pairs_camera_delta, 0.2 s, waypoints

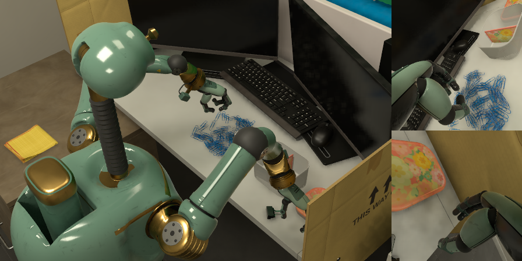R 250 229 1341, -10 80 59, 79 42 -45, 46, tips 13 11 105, 18 69 105, 3 69 105. L 61 -56 1535, 8 74 67, -98 19 -10, 4, tips 15 -28 91, 15 -51 92, 6 -36 62. Camera 1888, -8 -74 -67

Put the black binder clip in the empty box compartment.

R: position x=-8 y=-10 z=+4 rotation rx=+2.5 ry=-11.9 rz=-11.1 grip=+1 thumb thumb_x=+0 thumb_y=+0 thumb_z=+0 index index_x=+0 index_y=+0 index_z=+0 middle middle_x=+0 middle_y=+0 middle_z=+0 | L: position x=+0 y=+0 z=-1 rotation rx=-0.1 ry=+0.0 rz=+0.0 grip=+1 thumb thumb_x=+0 thumb_y=+1 thumb_z=+0 index index_x=+0 index_y=+0 index_z=+0 middle middle_x=+0 middle_y=+0 middle_z=+0
